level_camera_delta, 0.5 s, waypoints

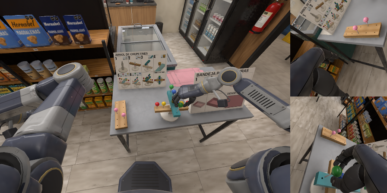R 186 461 304, -5 100 2, -98 -5 18, 23, tips 15 28 124, 24 66 125, 6 66 125, -10 40 63, -21 40 57. L -438 496 227, 0 100 -1, -55 -1 -83, 96, tips 15 12 123, 21 -106 124, 4 -106 125, -13 -107 122, -28 -104 102. Base. Head 0 52. Camera 1518, 0 79 61, 100 0 0

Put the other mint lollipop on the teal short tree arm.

R503502500499500500486t500503499i500498499m500499500r500500500l500500500 L500500500500500500500t500500500 B500500500
